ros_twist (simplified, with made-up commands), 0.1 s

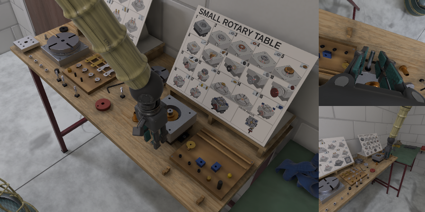R 604 -568 932, 12 -1 -99, 8 100 0, 30. Base. Camera 181 -946 1650, 53 45 -71, 65 -76 0

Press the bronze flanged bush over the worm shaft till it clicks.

twist: {linear: {x: -0.051, y: 0.004, z: 0.080}, angular: {x: 0.00, y: 0.00, z: 0.00}}
gripper: {position: 0.030}
cmd_vel: {linear: {x: 0.000, y: 0.000}, angular: {z: 0.00}}
